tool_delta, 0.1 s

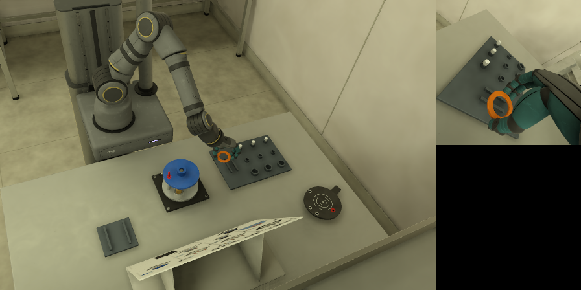R 143 1018 846, 0 100 0, 98 0 22, 44, tips 13 9 105, 20 66 105, 6 64 105. Base. Camera 1085, 9 75 66, 99 -12 0

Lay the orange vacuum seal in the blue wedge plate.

R478445472499501513485t500503500i500499500m500499500 B500500500
